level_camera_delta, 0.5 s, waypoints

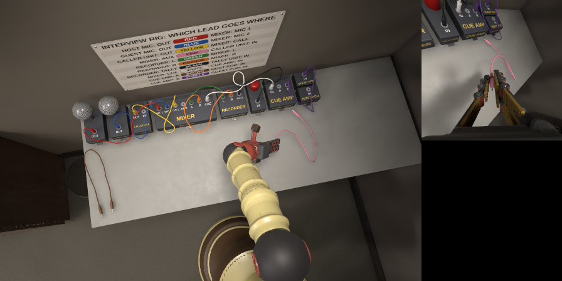R 242 1147 230, 61 74 28, 79 -54 -28, 10. Base. Camera 1294, -1 98 21, 100 1 0

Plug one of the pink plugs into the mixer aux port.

R391492450518461494490 B500500500
